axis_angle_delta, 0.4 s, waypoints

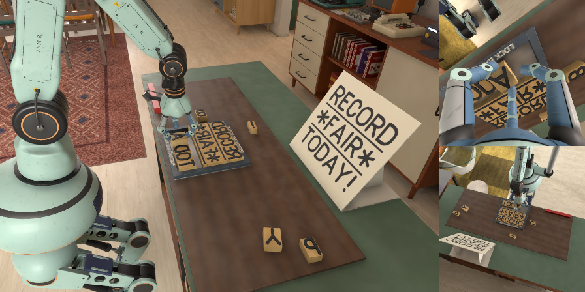R 304 56 859, 0 16 -99, 87 48 8, 47, tips 0 -35 146, 21 12 145, -30 18 147. Base. Camera 192 -799 1435, 23 77 -60, 96 -28 0

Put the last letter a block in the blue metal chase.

position: 0.0 -0.3 -1.6; rotation: -0.12 -0.09 -0.99 0.2; thumb: 0.0 -0.1 0.0; index: 0.1 0.1 0.0; middle: -0.1 0.1 0.0
base: 0.0 0.0 0.0
